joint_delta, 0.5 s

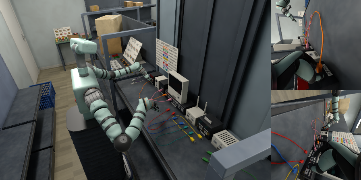R joints 14 68 -16 131 71 -57 -23, 436 -257 118, 67 -18 -72, 25 97 0, 14, tips 13 21 104, 13 58 106, 6 36 62. L joints 43 33 -6 61 100 -81 -87, 629 271 45, 65 -6 -76, 7 100 -1, 13, tips 14 -22 104, 13 -57 105, 5 -37 56. Torso joints 388. Base. Camera -10 -1087 882, 27 80 -53, 93 -36 -7

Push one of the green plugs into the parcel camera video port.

R500500500500500500500501t500500500i500500500m500500499 L442540496656487498620502t499501500i500499500m500500504 B500500500
